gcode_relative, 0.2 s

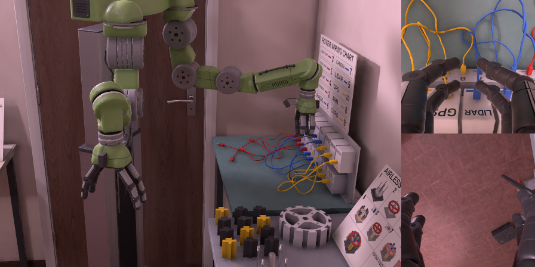R 303 -611 299, -1 0 -100, 100 7 -1, 126, tips 18 -74 147, 18 74 147, -18 74 147, -18 -74 147. L 586 292 196, 0 0 -100, -47 88 0, 21, tips 19 18 147, 18 -18 146, -18 -19 147, -18 19 147. Base. Camera 958 -1566 918, -37 85 -37, 91 40 1

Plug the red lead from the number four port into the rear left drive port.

T1 G91 G1 X-5.6 Y-5.0 Z-1.3 A0.2 B-0.3 C0.0 S126.1
T2 G91 G1 X-5.3 Y-4.7 Z4.2 A0.2 B-0.3 C0.0 S20.8
M100 (base) -27.6 -14.7 -2.4
